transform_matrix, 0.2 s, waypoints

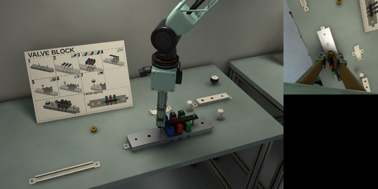R 561 -432 108, 0 -1 -100, -46 -89 0, 23. Camera 928 338 823, -28 -76 -58, -94 34 1
matrix: 0.887 -0.462 0.003 0.561 -0.462 -0.887 -0.006 -0.432 0.005 0.004 -1.000 0.108; gripper: 0.023

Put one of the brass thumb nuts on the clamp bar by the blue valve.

matrix: 0.889 -0.459 0.001 0.560 -0.459 -0.889 -0.006 -0.433 0.003 0.005 -1.000 0.108; gripper: 0.033
